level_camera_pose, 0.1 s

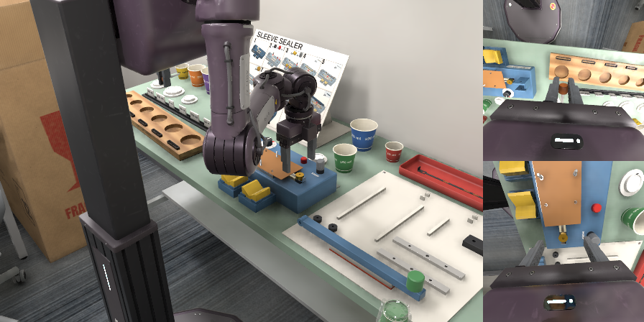R 109 662 1070, 1 100 -1, 77 0 64, 79. L -255 541 1349, 0 100 -1, -64 0 77, 17. Base. Camera 779, -3 52 85, 100 6 0
R527666518501600499577500564079 L436635587500600499436500577017 B500500500

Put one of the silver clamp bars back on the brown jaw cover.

R532666510500600499577500564075 L436635587500600499436500577000
